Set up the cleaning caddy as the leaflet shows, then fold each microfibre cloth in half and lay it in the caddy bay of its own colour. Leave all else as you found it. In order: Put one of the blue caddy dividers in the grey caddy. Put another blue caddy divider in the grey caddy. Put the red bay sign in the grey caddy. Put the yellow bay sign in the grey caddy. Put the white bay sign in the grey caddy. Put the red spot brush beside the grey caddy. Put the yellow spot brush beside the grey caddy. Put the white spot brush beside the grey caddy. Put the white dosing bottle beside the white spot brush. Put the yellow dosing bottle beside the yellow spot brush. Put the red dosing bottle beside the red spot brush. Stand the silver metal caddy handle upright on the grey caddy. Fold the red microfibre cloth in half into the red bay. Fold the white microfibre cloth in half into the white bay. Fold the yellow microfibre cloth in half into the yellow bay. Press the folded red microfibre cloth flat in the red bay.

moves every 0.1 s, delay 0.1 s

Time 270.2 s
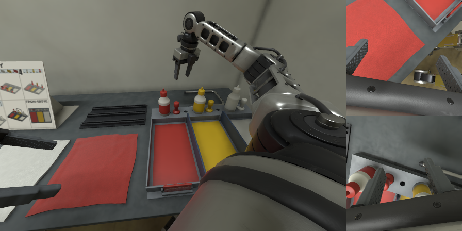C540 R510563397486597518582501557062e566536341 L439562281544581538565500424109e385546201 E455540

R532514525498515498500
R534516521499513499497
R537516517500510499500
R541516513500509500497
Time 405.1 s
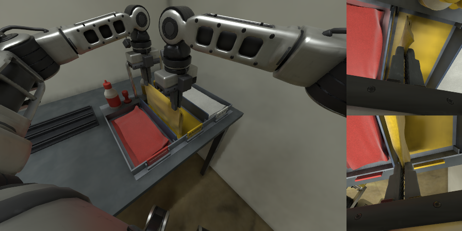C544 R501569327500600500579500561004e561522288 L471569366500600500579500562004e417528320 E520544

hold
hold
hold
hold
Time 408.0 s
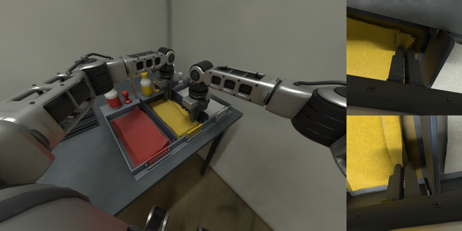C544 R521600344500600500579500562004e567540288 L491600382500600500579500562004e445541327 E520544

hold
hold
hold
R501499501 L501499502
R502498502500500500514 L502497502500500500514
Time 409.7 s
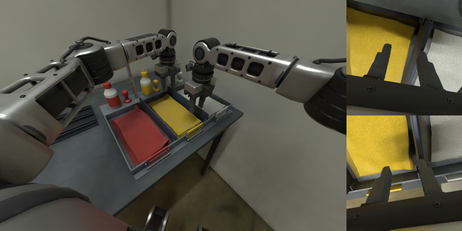C544 R522583344500600500579500562044e567530288 L492583383500600500579500561044e446532327 E520544

R476469477e496481499 L475469477
R477477477499500500536e495484498 L476477478499500500536
R482485482 L482485482
R488492487 L488492488e483495495
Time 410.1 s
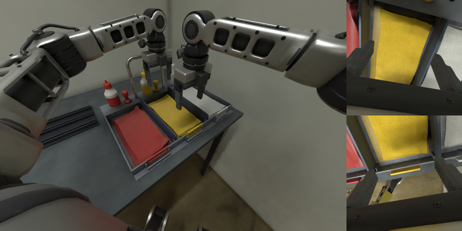C544 R512569336500600500579500562107e566522287 L482569374500600501579499561107e430527324 E520544

R494497494500500500500 L494497494
R498500498 L498500498
hold
L500500500
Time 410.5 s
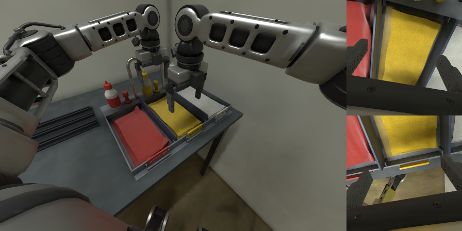C544 R509568332500600500579500562110e565521287 L478568370500600500579500561110e425527323 E520544

R499500499500500500488 L499500499500500500487
R495502497501500501500 L494502497501500501500
R490505493502500501474 L488504495502500502475
R483508488503500502500 L481507491503500502500
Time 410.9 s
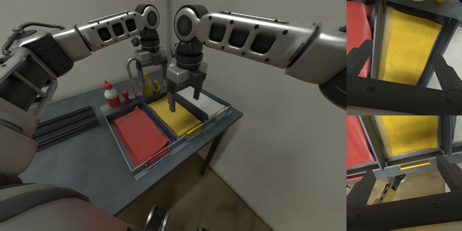C544 R508568331499600501579500562098e565521287 L477568370500600501579500561097e424527322 E520544

R477510484503500503475 L477510488503500502476
R475512482503500503500 L474512487503500503500
R476512482504500503475 L474512486504500503475
R476511483504500503500 L475512485504500503500
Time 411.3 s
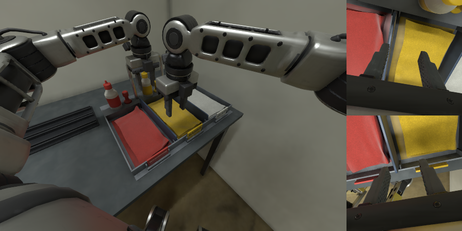C544 R500572325496600505579500562047e565523288 L468572365496600505579500561047e414529318 E520544

R475511484504500503479 L476512484503500503479
R477514486503500503500 L477514487503500503500
R480517488503500503500 L480517491503500503500
R485522492 L486522493
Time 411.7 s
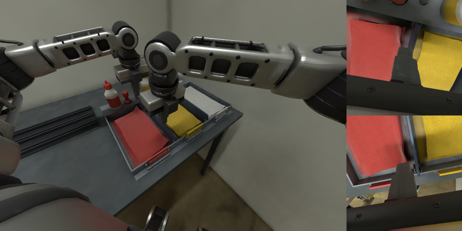C544 R489578318492599511579500561000e562526289 L458578359492599511579500561000e403531312 E520544

R490527495 L492526495
R494530498 L494529496
R496530499 L496528496
R498524498e499509500 L497521497
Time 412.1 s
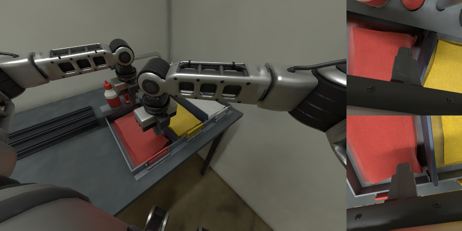C544 R484589316490599512579500561000e559531289 L453589356490599512579500561000e399535309 E520544

R500515498 L499514498e498501499
R501506499 L500506499
hold
hold
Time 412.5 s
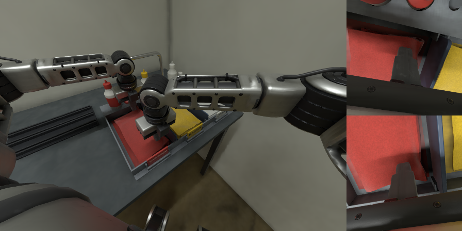C544 R484595315490599512579500561000e558533289 L452595355490599512579500561000e398536308 E520544

hold
L500500500
R502501500 L501502501
R504503500 L503504502
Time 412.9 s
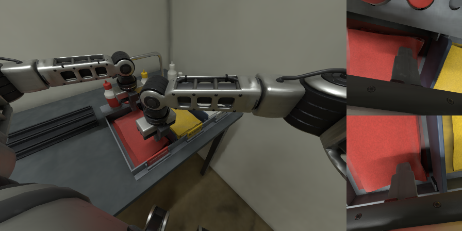C544 R484596315490599512579500561000e558533290 L452595355490599512579500561000e398536308 E520544

R505503500 L504505502
R505503500 L503504501
R505503502 L503503502
R505502503 L504503503
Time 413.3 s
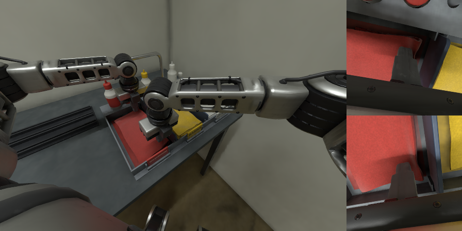C544 R486597315490599512579500561000e560534289 L454597356490599512579500561000e400537309 E520544

R505502504 L504503503
R504502503 L504503502
R504502503 L504503502
R504502503 L504502502
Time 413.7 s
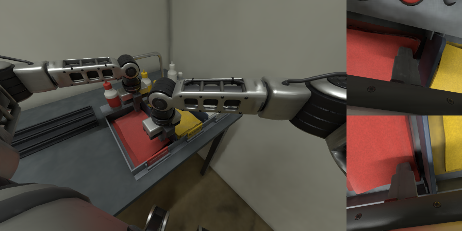C544 R488598317490599512579500561000e562535289 L456598357490599512579500561000e401537310 E520544

R504503503 L504502503
R504503503 L504503503
R505504503 L504504502
R504505503 L503504502
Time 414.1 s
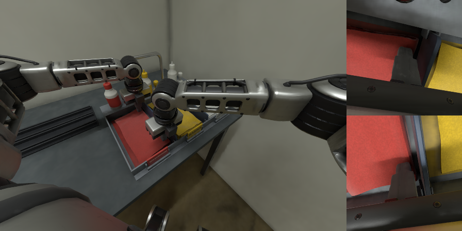C544 R490599318490599512579500561000e563535289 L457599358490599512579500561000e403538312 E520544

R502505502 L502505502
R500505501 L501505501
R499504500 L501504500
R498503499 L500504500
